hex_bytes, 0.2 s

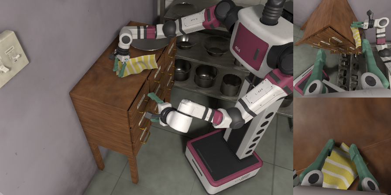R -185 903 1022, -28 94 -18, -57 -1 82, 43. L 4 811 678, -47 47 74, -8 -87 49, 100. Camera 1818, -2 74 67, 100 3 0

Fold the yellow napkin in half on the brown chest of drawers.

7EE80282D800800800931800800800800800800000
